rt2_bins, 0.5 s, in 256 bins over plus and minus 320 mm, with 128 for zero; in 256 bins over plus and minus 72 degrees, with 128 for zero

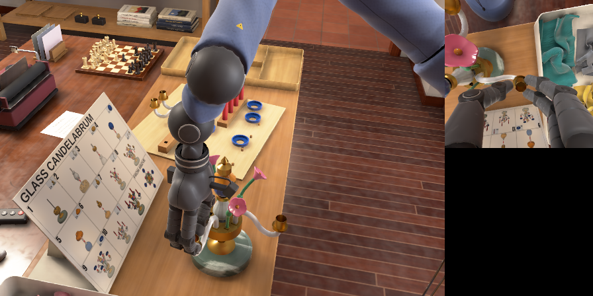R 708 -346 184, 0 3 -100, 79 62 2, 20, tips 0 -23 176, 15 20 178, -15 19 178. Base. Camera 961 223 861, -38 -71 -59, -89 46 3

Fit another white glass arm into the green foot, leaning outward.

0 127 123 153 128 128 116 207 128 127 128 128 129 128 128 129 128 128 128 128
